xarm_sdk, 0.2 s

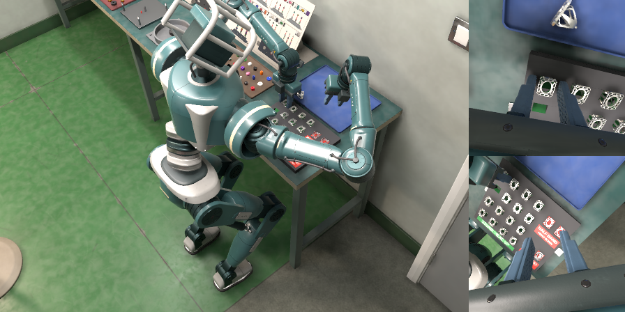R 363 -241 200, -1 34 -94, 77 -60 -22, 36. L 355 -17 33, -4 1 -100, 1 -100 -1, 30. Base. Camera -522 -972 1343, 34 52 -78, 79 -61 -7
right.set_servo_cartesian([362.7, -241.5, 200.2, -166.8, -15.0, 48.8])
right.set_gripper_position(281)
left.set_servo_cartesian([354.9, -16.6, 32.8, -179.2, 2.0, 0.4])
left.set_gripper_position(235)
base.move(0.0, 0.0, 0.0)

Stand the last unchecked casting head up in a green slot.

right.set_servo_cartesian([369.6, -221.1, 188.3, -168.0, -13.9, 50.1])
left.set_servo_cartesian([354.9, -16.6, 43.8, -179.2, 2.0, 0.5])
base.move(-0.2, -0.2, 0.0)
